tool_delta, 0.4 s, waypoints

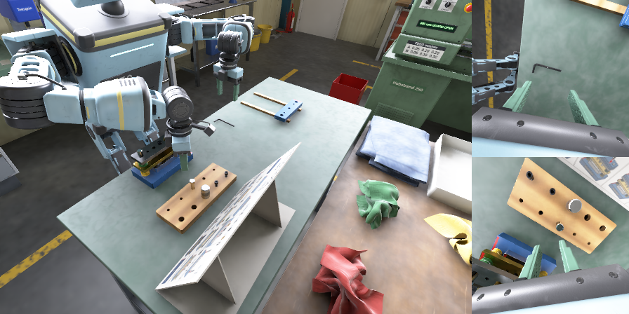R -137 542 573, -1 100 0, 17 1 -98, 34. L -12 508 958, 0 100 0, 82 0 -58, 70. Base. Camera 660, 3 67 74, 100 -4 0

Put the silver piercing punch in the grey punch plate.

R519527525499501500500 L500500500 B500500500
